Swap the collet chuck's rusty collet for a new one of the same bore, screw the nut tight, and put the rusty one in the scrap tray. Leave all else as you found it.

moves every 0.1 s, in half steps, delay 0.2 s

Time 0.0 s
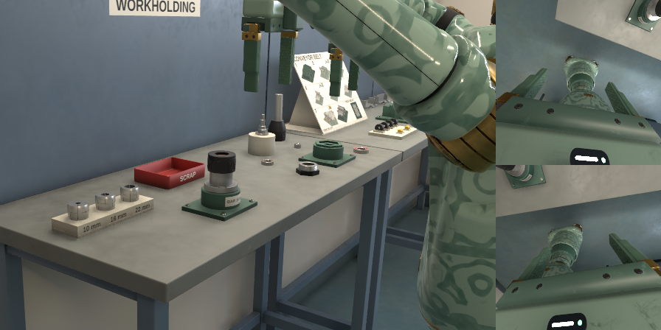C515 R552547564501600500546500589110e612511598 L507535478499600499546501589110e501487407

hold
B501500498
B504500493
R500500500 L500500500 B507499485
L499500502 B511499478
B514499471
B517498464
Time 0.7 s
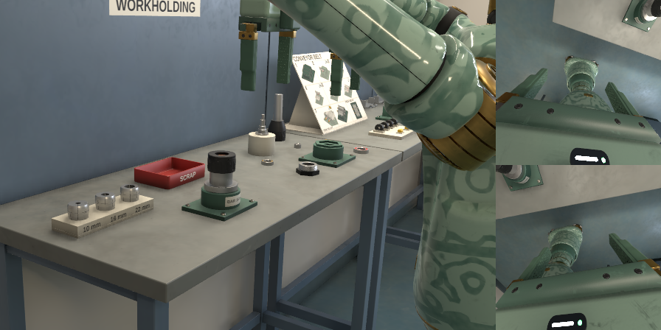C515 R554547567501600500550500587110e615511599 L506535484499600499549501587110e496487413

B520498459
B522498455
B525497450
B526497447
B526497447
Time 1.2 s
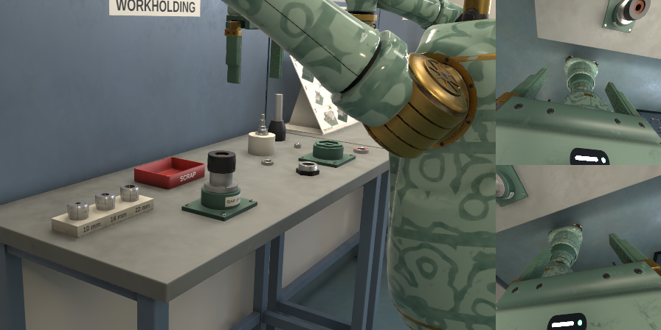C515 R563547583501600500564500577110e628511603 L501535509499600500564501577110e482487437

B527497446
B527497446
B525497448
B524498451
B522498455
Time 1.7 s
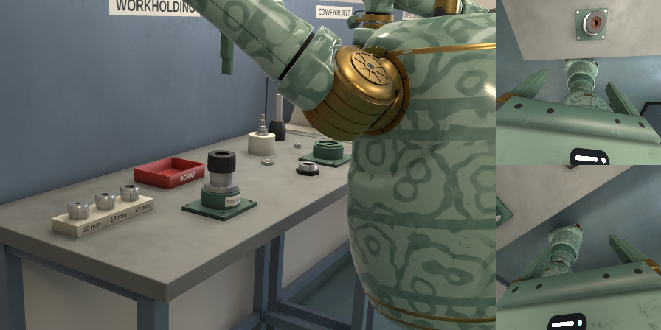C515 R575547597501600499577500564110e644511605 L501535535499600500576501565110e468487471

B520498460
B517498465
B514499472
B510499479
B506499487
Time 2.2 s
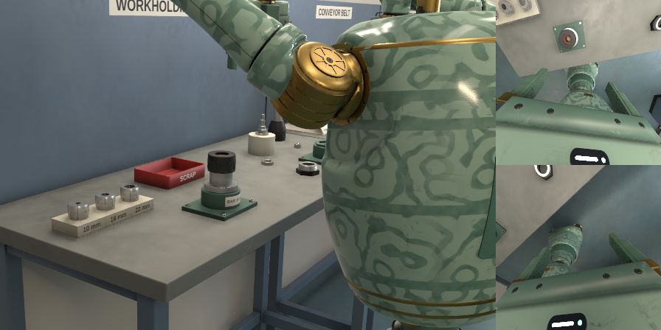C515 R587547606501600499585500553110e656511604 L505535555499600500585501553110e463487496

B503500494
hold
hold
hold
hold
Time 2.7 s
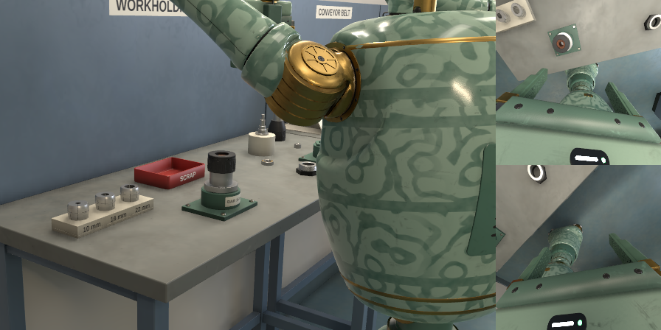C515 R589547607501600499586500551110e658511604 L506535558499600500586501551110e463487501

L497508498500532500470
L490516497500566500500
L486522497500590500500
L486526497502604501500
L487528495502608501500
